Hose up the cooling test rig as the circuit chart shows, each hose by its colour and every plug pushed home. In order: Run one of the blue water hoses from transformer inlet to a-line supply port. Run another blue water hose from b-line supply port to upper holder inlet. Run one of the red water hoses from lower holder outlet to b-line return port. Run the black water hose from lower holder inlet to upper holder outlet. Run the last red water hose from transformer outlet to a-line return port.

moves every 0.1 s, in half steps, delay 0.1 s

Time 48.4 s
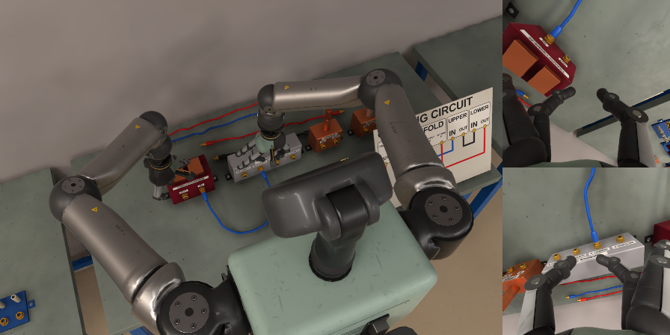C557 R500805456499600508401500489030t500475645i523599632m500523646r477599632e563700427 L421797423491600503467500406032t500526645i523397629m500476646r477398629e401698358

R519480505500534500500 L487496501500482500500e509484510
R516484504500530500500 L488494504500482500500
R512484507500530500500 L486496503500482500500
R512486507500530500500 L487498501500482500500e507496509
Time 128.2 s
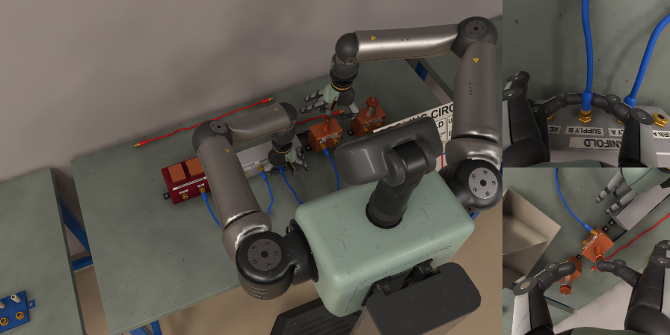C557 R551783477500600503408499539028t500476629i523601631m500522630r477603629e617688454 L508833459499600503407500463008t500515628i523410639m500489629r477407637e464723412

Li500489492r500494495
hold
hold
hold
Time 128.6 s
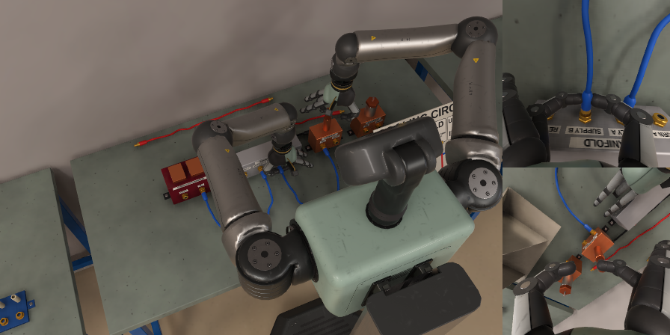C557 R551783477500600503408499539028t500476629i523601631m500522630r477603629e617688454 L508833459499600503407500463008t500515628i523398630m500489629r477398630e464723412

hold
L498498499
L497498501
L497498503
L495498507
L494498509
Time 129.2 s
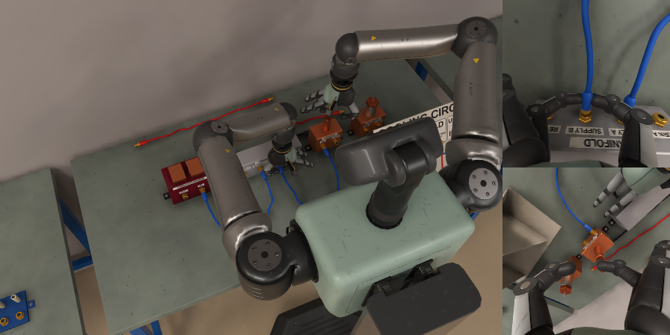C557 R551782477500600503408499539028t500476629i523601631m500522630r477603629e617688454 L508833459499600502407500463008t500515628i523397628m500489629r477397629e464723412

L493498512
L492498514
L490498515
L491498512
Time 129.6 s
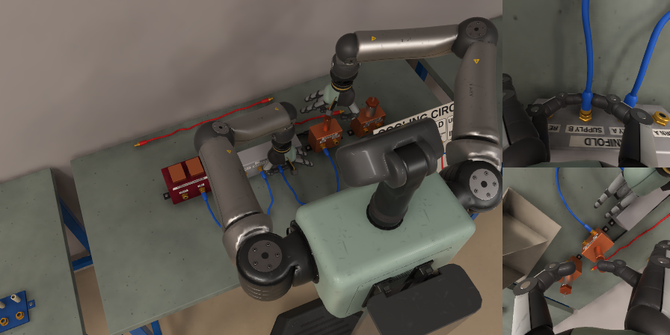C557 R551782477500600503408499539028t500476629i523601631m500522630r477603629e617688454 L508833460499600502407500463008t500515628i523397628m500489629r477397629e465724412

L491498512
L490498515
L498500499500500500500
hold
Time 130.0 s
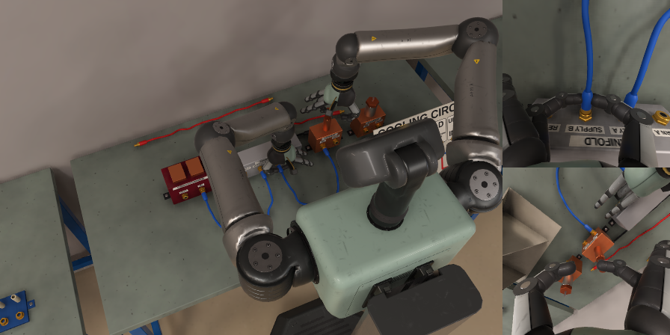C557 R551782476500600503408499539028t500476629i523601631m500522630r477603629e617688454 L508833460499600502407500464008t500515628i523397628m500489629r477397629e465724412

hold
hold
L497498501
hold
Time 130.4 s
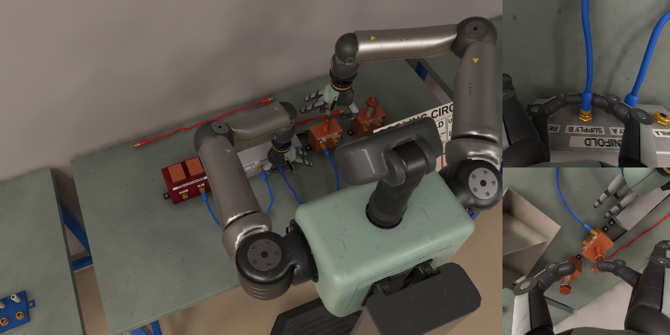C557 R550783477500600503408499539028t500476629i523601631m500522630r477603629e617688454 L508833460499600502407500464008t500515628i523397628m500489629r477397629e465724412

L497498501502498501500
L496498499
L499498497
L500496496
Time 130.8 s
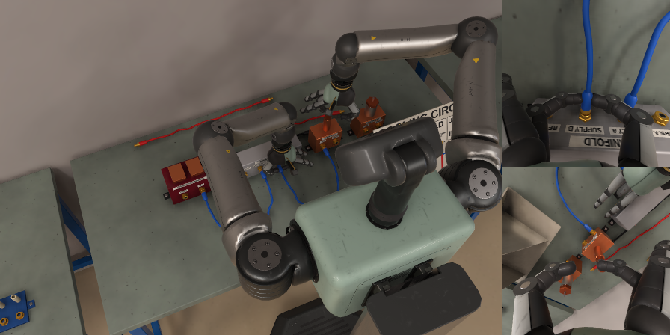C557 R551783477500600503408499539028t500476629i523601631m500522630r477603629e617688454 L508833460499600503407500463008t500515628i523397628m500489629r477397629e464724412

L500496494
hold
L500498494
hold
hold
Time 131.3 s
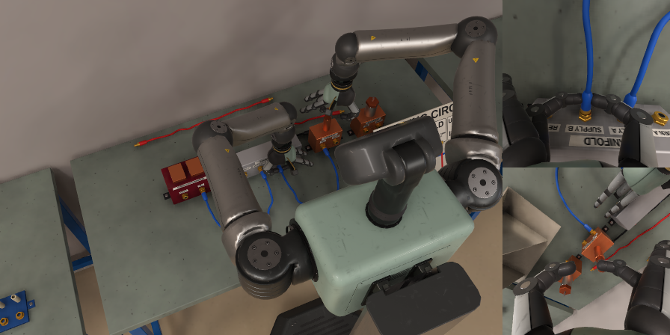C557 R551783477500600503408499539028t500476629i523601631m500522630r477603629e617688454 L508833460499600503407500463008t500515628i523397628m500489629r477397629e464724412

hold
Lt500493496m500512493
Lt500499499m500503499
Lt500501500m500501500
Lm500500499
L500498494t500501500m500500499
Lm500499500
Lt500504500m500497500
Lt500506501m500494500
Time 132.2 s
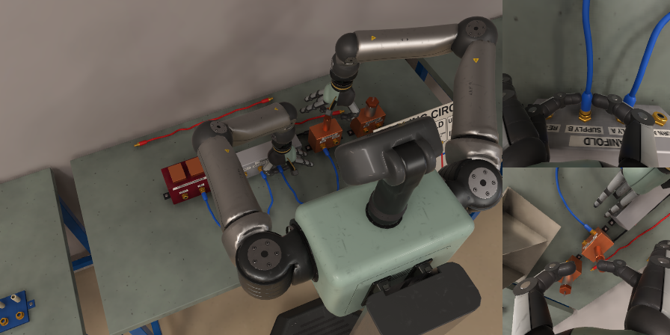C557 R551783477500600503408499539028t500476629i523601631m500522630r477603629e617688454 L508833459499600503407500463013t500517628i523397628m500487630r477397629e464723412

Li500500501m500494500
Lt500502500m500496500
hold
Lt500499500
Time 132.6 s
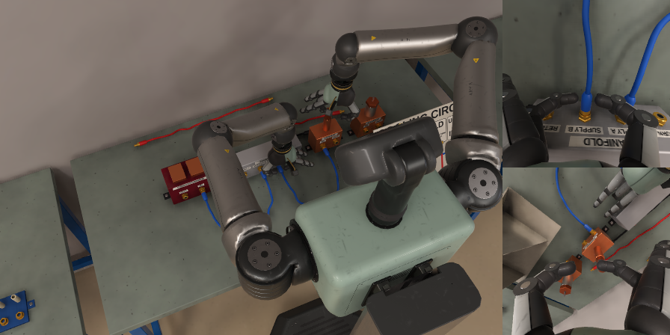C557 R551783477500600503408499539028t500476629i523601631m500522630r477603629e617688454 L508833459499600503407500463023t500521629i523396628m500481630r477397629e464723412

hold
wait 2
L500496496
L503494493
L504488489
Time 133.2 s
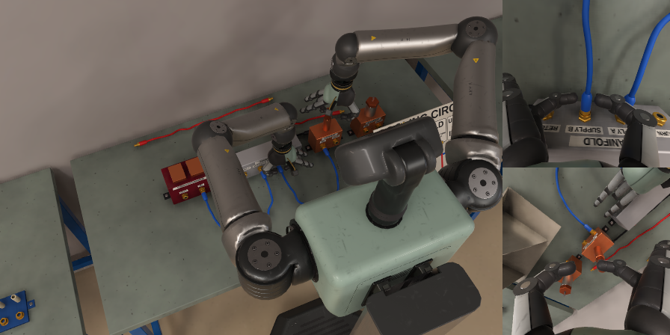C557 R551783477500600503408499539028t500476629i523601631m500522630r477603629e617688454 L508833459499600503407500463023t500521629i523398630m500481630r477397629e464723412

L504482484
L503470488
L498458493
L494442493501496498500
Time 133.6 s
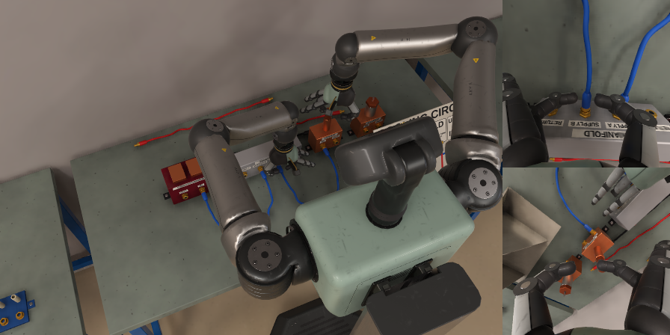C557 R551783477500600503408499539028t500476629i523601631m500522630r477603629e617688454 L509828457499600503407500463023t500521629i523398630m500481630r477397629e462721411

L493432491501494498500
L490432492500490500500
R499498497500502500500e490490498 L488438493499488502500e491462494
R497498501500506500500 L478444496500484500500
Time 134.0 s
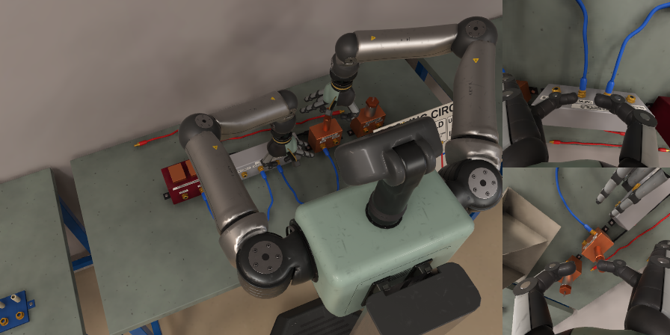C557 R550783477500600503408499540028t500476629i523601631m500522630r477603629e617688454 L507814456499600504409501458023t500521629i523398630m500481630r477397629e458714409

R497496503500510500500e484490498 L467444498500478500500e480458486
R494498504501514498500 L451446494500472500500e476450480
R493496508501516498500 L441446492498468499500
R493498508500520500500 L435454492498466499500e469458470
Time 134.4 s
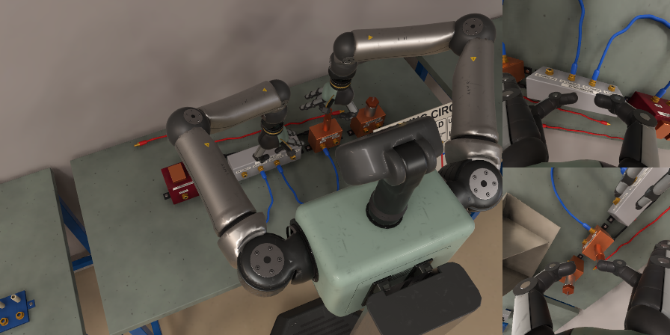C557 R550782478501600503412500548028t500476629i523601631m500522630r477603629e615685453 L499802455498600504419501442023t500521629i523398630m500481630r477397629e453704405

R493500508500520500500 L430462492500466500500
R494498509500520500500 L431468495500466500500e466478472
R492498510500520500500 L431476494500466500500
R492498510501520498500 L436486494500468500500
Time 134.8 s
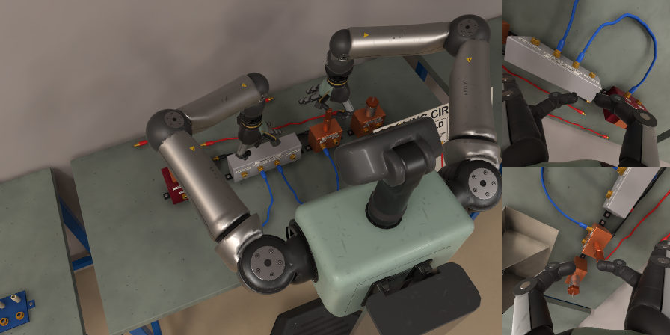C557 R548782481502600502420500561028t500476629i523601631m500522630r477603629e613686454 L484794454498600503437501423023t500521629i523398630m500481630r477397629e444696398

R493500508501518498500 L438490493500470500500
R493500506502518501500 L438492495499470502500
R495500507502518501500 L437494497499470502500
R497498507500518500500 L436496499500472500500e485496483
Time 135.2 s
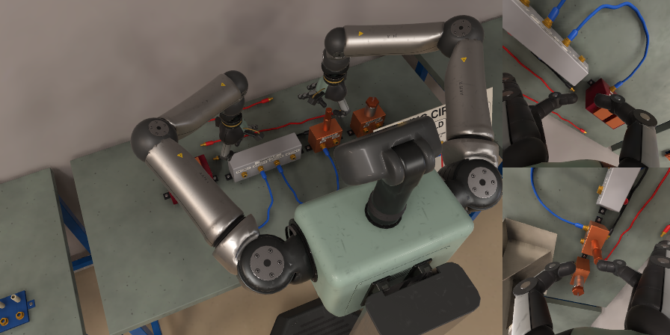C557 R546783483503600503430500571028t500476629i523601631m500522630r477603629e610687455 L469792454497600502457500410023t500521629i523398630m500481630r477397629e437696392

R493496506500518500500 L435496502500472500500e492484486
R493498506500520500500 L433494502500470500500
R493500506500520500500 L435494502500470500500
R493500508500520500500 L433496502500470500500e494504493
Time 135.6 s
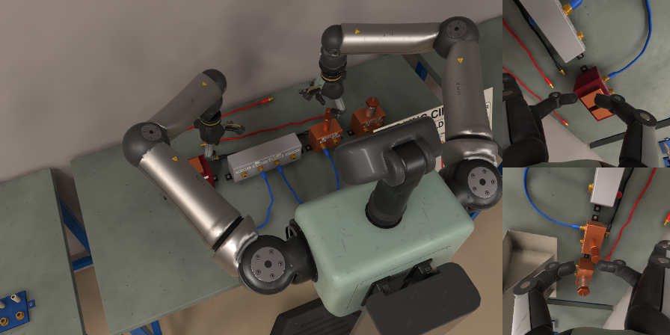C557 R545783485503600502441500581028t500476629i523601631m500522630r477603629e608689455 L455792454497600501478500402023t500521629i523398630m500481630r477397629e433695388

R491498507500520500500e477494498 L431494505500470500500
R493498506502518501500e476482495 L432492508500472500500
R493498506502518501500 L434496504500472500500
R492500503500518500500 L438498504499476502500
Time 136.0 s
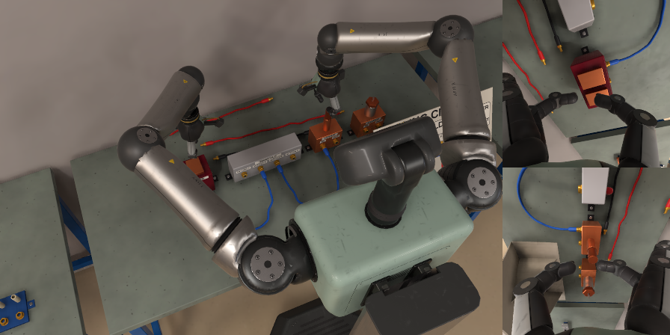C557 R543783487503600502454500589028t500476629i523601631m500522630r477603629e605687455 L439791456498600500501500400023t500521629i523398630m500481630r477397629e431695386

R494498504500516500500 L447500503499480502500
R496498505500512500500 L458498503502482501500
R499498502500510500500 L470498501502486501500
R498498499 L481496499499492502500
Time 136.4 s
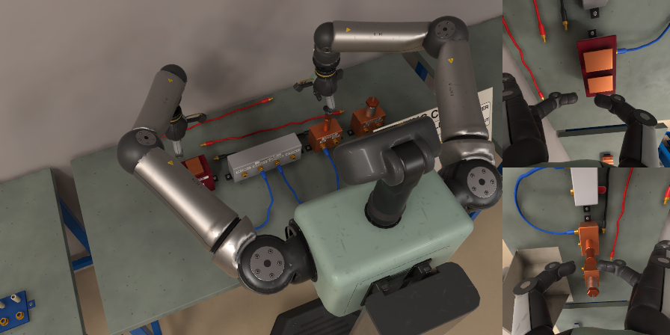C557 R541783489504600501464500593028t500476629i523601631m500522630r477603629e602688455 L428791457498600500516500401023t500521629i523398630m500481630r477397629e430697386

R499498497502504501500 L490498498499496502500
R501498498 L496498499
hold
hold
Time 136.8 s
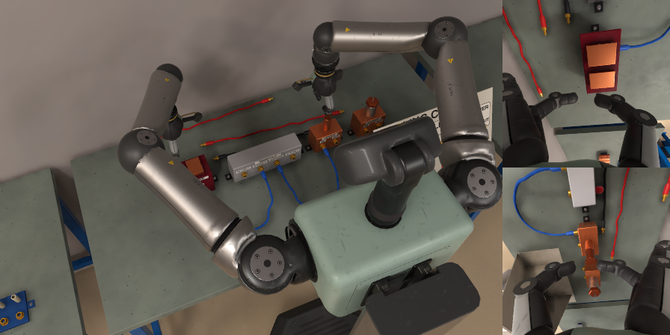C557 R541783489504600502467500594028t500476629i523601631m500522630r477603629e602688455 L425791457497600499519500402023t500521629i523398630m500481630r477397629e431698386

hold
hold
hold
R505500498 L505498498
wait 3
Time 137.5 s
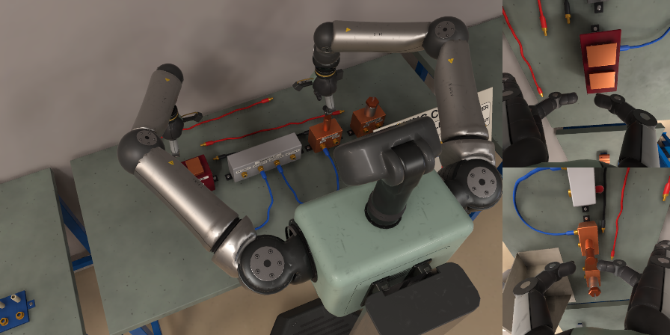C557 R541783489504600502467500594028t500476629i523601631m500522630r477603629e602688455 L426791457497600499519500402023t500521629i523398630m500481630r477397629e431698386

B502497500
B509489499
L504498500500498500500 B519477499
R508502507497500501500 B528467499
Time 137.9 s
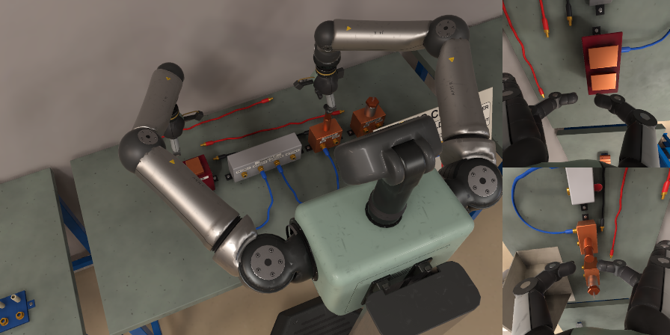C557 R543782491504600502467499594028t500476629i523601631m500522630r477603629e603688457 L427791460497600500519501402023t500521629i523398630m500481630r477397629e432698388

B533459498
B535457498
B536457498
B531462498
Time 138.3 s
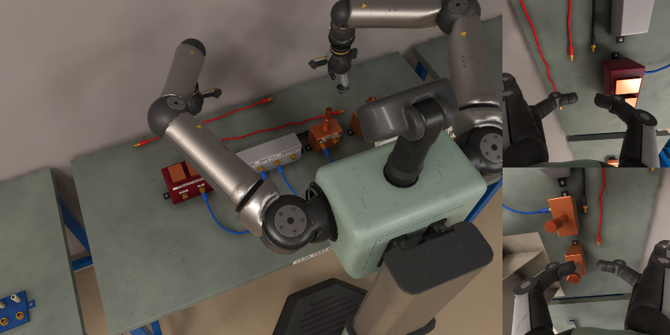C557 R556783514503600500468501595028t500476629i523601631m500522630r477603629e615689476 L441791483497600499519500402023t500521629i523398630m500481630r477397629e443698409

B524470499
B516480499
B506493500
hold
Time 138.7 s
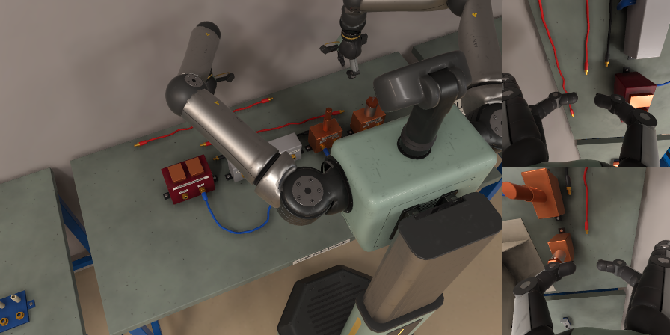C557 R565783527503600500468501595028t500476629i523601631m500522630r477603629e624688491 L449791496497600499519500402023t500521629i523398630m500481630r477397629e451697423

hold
hold
hold
hold
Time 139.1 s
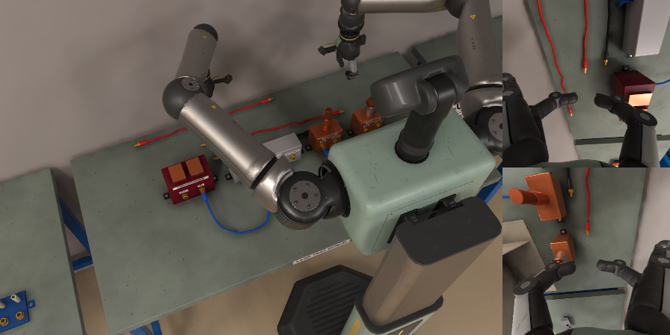C557 R563782524504600501468500595028t500476629i523601631m500522630r477603629e624688491 L447791494497600500519500402023t500521629i523398630m500481630r477397629e451697423

R506502502
hold
hold
hold
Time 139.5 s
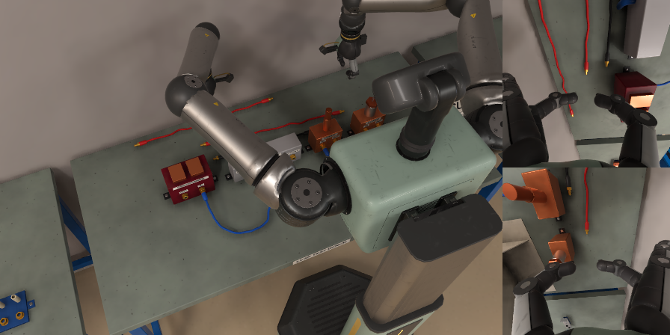C557 R564783526503600501468500595028t500476629i523601631m500522630r477603629e624688491 L448791495497600499519500402023t500521629i523398630m500481630r477397629e452698424

R499514497500502500500t500499500m500501500 L500512496502498501500t500502500m500498500
R496536499500504500500 L499532497504496501500t500505500m500496500
R494560500500506500500 L496554499504492501500
R494578500502508501500 L491568496506492502500
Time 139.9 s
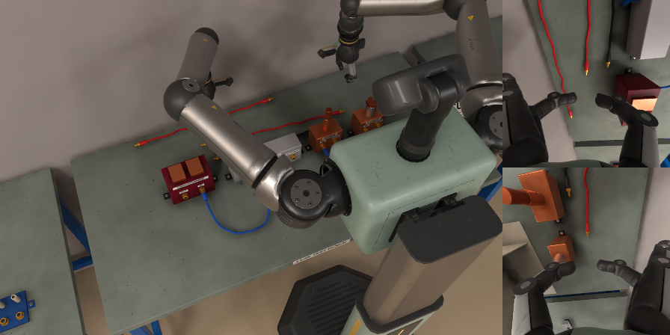C557 R563788525503600501470500595029t500476629i523601631m500523630r477603629e623691492 L447795495496600501521502402027t500523629i523398630m500478630r477397629e451700423

R493586497502508501500 L490574494506492502500
R493588495e475552510 L493574491
R496588494e479560509 L498574493504498500500
R500588496 L501574496
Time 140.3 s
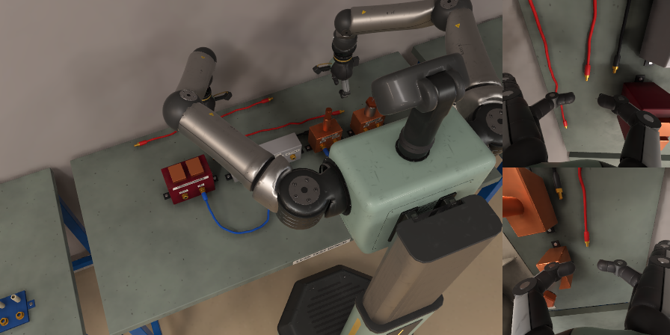C557 R561808525504600501474500596030t500475629i523601631m500523630r477603629e619702494 L445812494495600503526504403031t500525629i523398630m500477630r477397629e449709423

R504588501 L501572498
R502584505 L503566499e519540522
R501566503e481552499 L504550500
R502546501 L504532500
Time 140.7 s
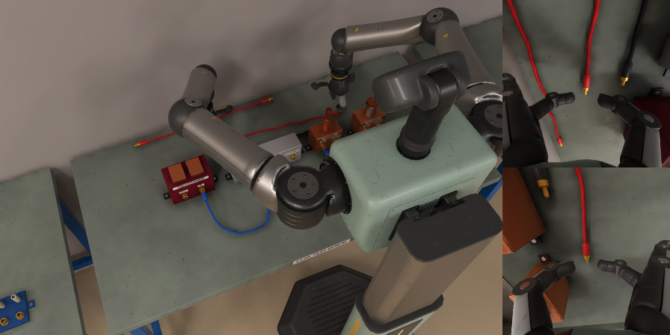C557 R560826526504600501474500596030t500475629i523601631m500523630r477603629e615715496 L445828494496600504526505404031t500525629i523398630m500477630r477397629e450718425

R503524497 L503516497
hold
hold
hold
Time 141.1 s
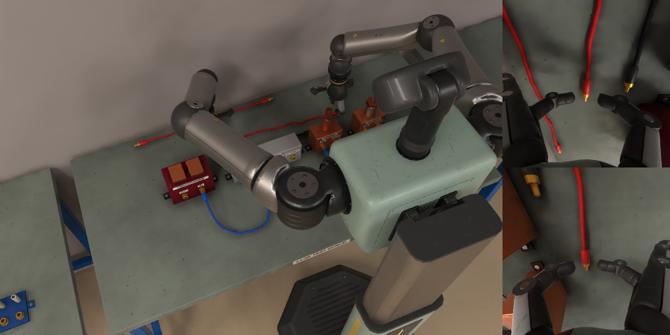C557 R560831526503600501474500596030t500475629i523601631m500523630r477603629e614720495 L445831494496600505526506404031t500525629i523398630m500477630r477397629e451721426

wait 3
R503498499
hold
R503498499
R503498499
hold
hold
R503508497 L503504499
R503516497 L504514500499498502500
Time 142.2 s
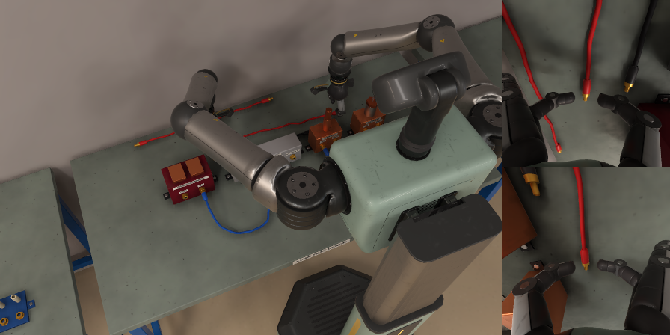C557 R561831526503600501474500596030t500475629i523601631m500523630r477603629e615720495 L445831495496600505526506404031t500525629i523398630m500477630r477397629e451721426

R506524496 L507520498
R506524496 L507522498
R505522498500498500500 L503518499
R503516497 L503512499500500500500
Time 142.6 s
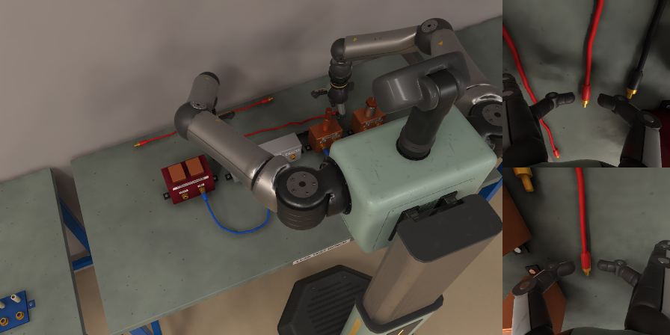C557 R561836526504600501474500596030t500475629i523601631m500523630r477603629e614723495 L446836495495600504527505404031t500525629i523398630m500477630r477397629e452724427

R501508496 L503506497
R501502498
hold
hold
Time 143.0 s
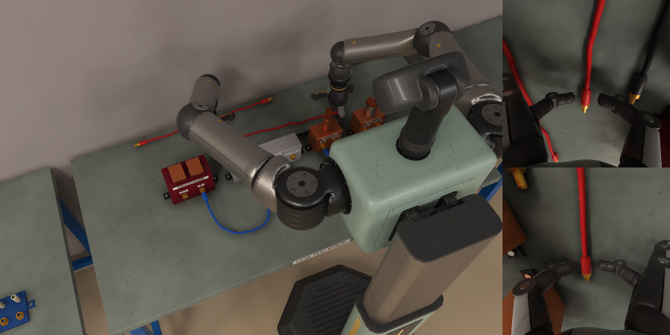C557 R561839526504600501473500596030t500475629i523601631m500523630r477603629e613725495 L446838495495600504527505404031t500525629i523398630m500477630r477397629e453726428

hold
R503500497 L501502498
R501502496 L503504499
R501504498 L503504499
R503504499 L501504498
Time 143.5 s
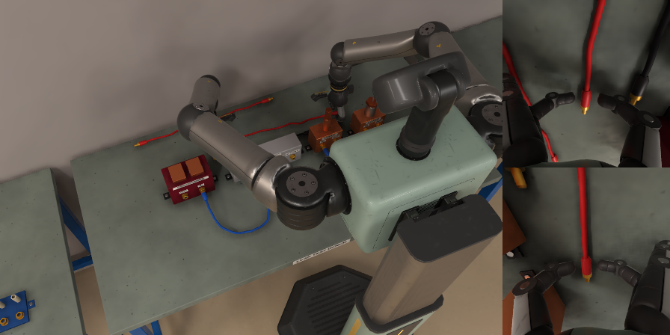C557 R561839526504600501473500596030t500475629i523601631m500523630r477603629e613725495 L446839495495600504527505404031t500525629i523398630m500477630r477397629e453726428

R503504499 L501504496
R503502497499500502500 L503504497
R501504496 L503504499
R501504496 L503506499
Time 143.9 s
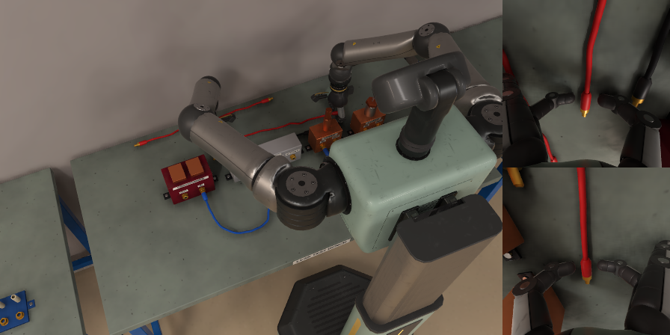C557 R562840526503600501473500596030t500475629i523601631m500523630r477603629e613726495 L446840495495600504527505404031t500525629i523398630m500477630r477397629e454727428

R501504496i500502498 L503506497
R503498499 L503496499
Ri500502498m500500501 Lt500500501i500499499
hold
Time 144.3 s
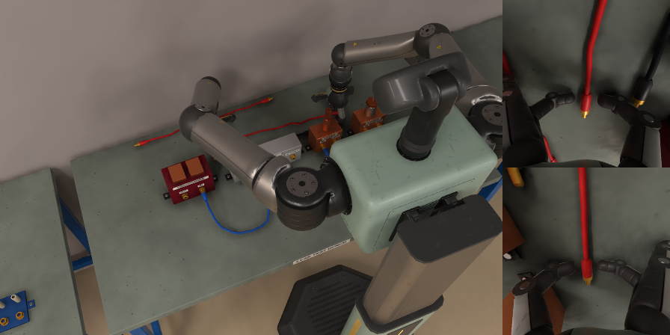C557 R562841526503600501473500596030t500475629i523601631m500523630r477603629e614727495 L446840495495600504527505404031t500525628i523398630m500477630r477397629e454728429

Ri500503497
hold
Ri500503496
L501498496
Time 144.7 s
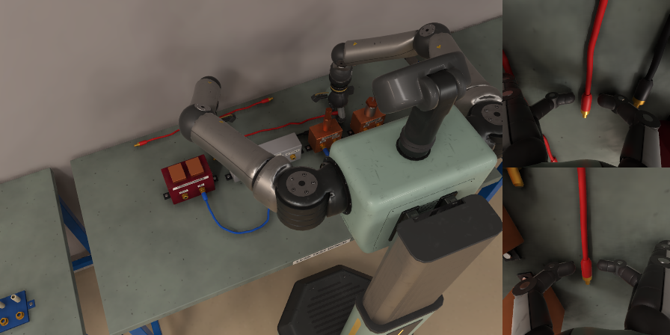C557 R562841526503600501473500596030t500475629i523601631m500523631r477603629e614726495 L446840495495600504527505404031t500525629i523398630m500477630r477397629e454728429

Ri500504496 L501500496
Ri500504495
Ri500504495 L500500496
Ri500503497 L501498498i500498498
Ri500502498
hold
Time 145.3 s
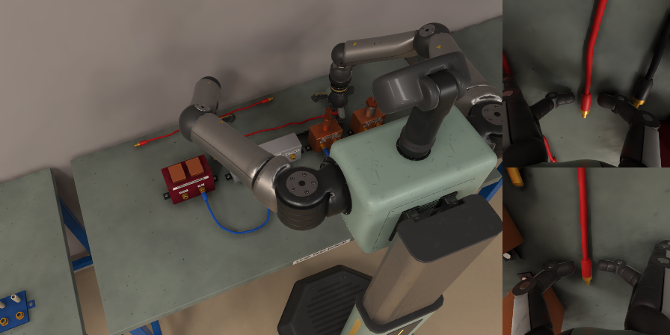C557 R562841526503600501473500596030t500475629i523601631m500523631r477603629e614726495 L446840495495600504527505404031t500525629i523398630m500477630r477397629e454728429

L503498497
Lt500501500
hold
Rt500503500m500497500 L501498498t500497500i500499499m500503500
R501498498t500505500i500502498m500495500 L497498497t500495500m500505500
hold
Rt500504500m500495500 L499500497t500496500m500505500
Rt500503500m500495500 Lt500497500m500505500
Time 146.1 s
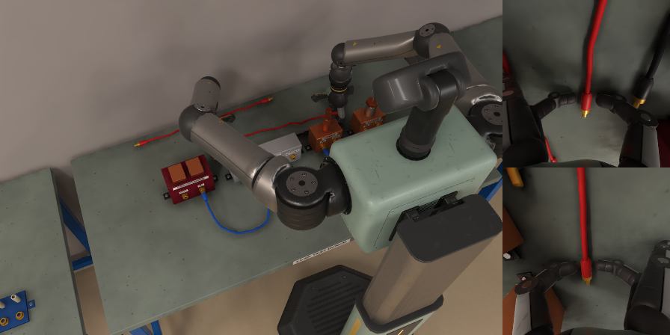C557 R562841526503600501473500596023t500479629i523601631m500519631r477603629e614726495 L446840495495600504527505404024t500522629i523399630m500480630r477397629e454728429

R501500498m500495500
Rt500503500m500495500 Lt500497500m500505500
Rt500504500m500495500 Lt500497500m500505500
Rm500495500 Lt500497500
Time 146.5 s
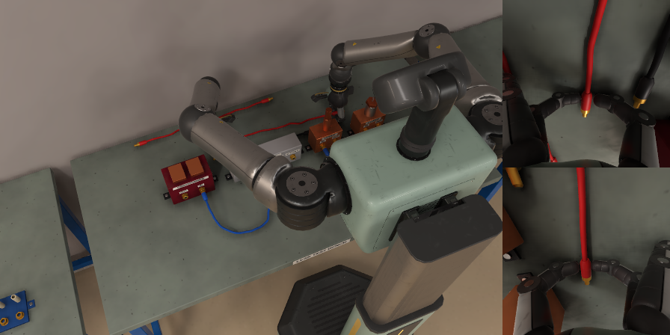C557 R561841526503600501473500596015t500481629i523600631m500514631r477603629e614727495 L446841495495600504527505404017t500519629i523399630m500485630r477397629e454728429

Rt500499500m500499500 Lt500496500m500505500
Rt500504497i500501499m500492495r500498502 Lt500499499i500499499m500503498
Rt500509494i500498502m500485490r500494505 Lt500493496i500501501m500512493r500503502
Rt500513492i500495504m500480486 Lt500488493i500504504m500519487r500506505
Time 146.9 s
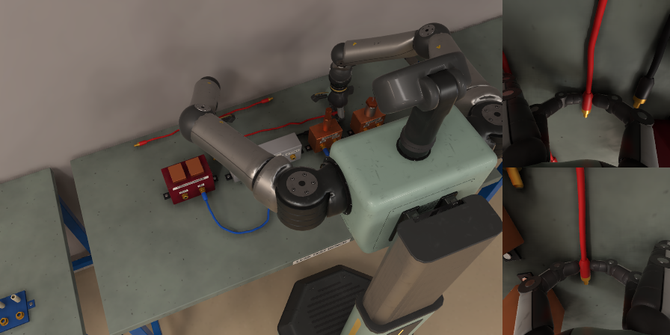C557 R561841526503600501473500596012t500482629i523600631m500512631r477602629e614727495 L446840495495600504527505404011t500517629i523399630m500488631r477397629e454728429

Ri500492506m500482488r500494505 Lt500486492i500508506m500521486r500506505
Rt500513493i500492506m500481489r500494505 Lm500520487r500506505
R503498497t500513493i500494505r500494505 Li500506505r500506505
R503496497i500494505r500494505 L500496494i500506505r500506505
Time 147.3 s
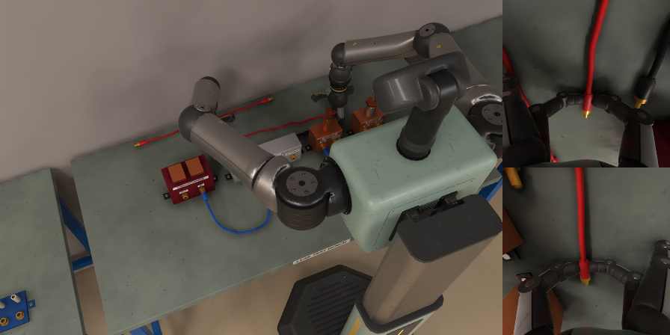C557 R561840526502600501473499596008t500484628i523598633m500510629r477597634e614726495 L446840496495600505527506404008t500516628i523401632m500490629r477401633e454728428

R503492497i500494505m500481488r500493505 L502490494i500506505m500520487r500506505
R503484497i500492505 L502484494i500507505r500506505
R503474499 L503474497t500487492i500508505r500507505
R503464499i500496503r500496503 L505462498
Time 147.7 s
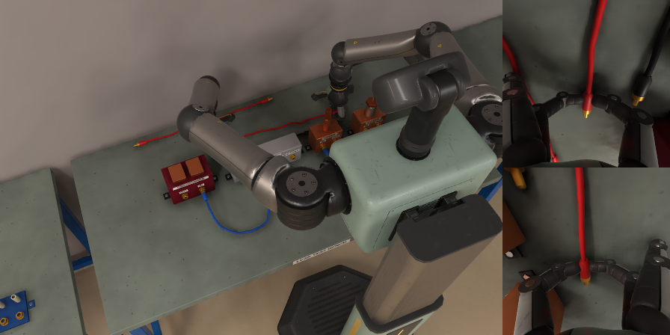C557 R561839526503600501473500596008t500484628i523592638m500510630r477591639e614725495 L446839495495600504527506404008t500515628i523406636m500490630r477407637e453727428

R502454501i500493504r500495503 L505454498498500499500i500507504
R500446500 L506448496i500507504
R501442496499498497500i500497502r500499500 L505440498
R503440497i500498501r500499500 L505436498498502499500i500506503
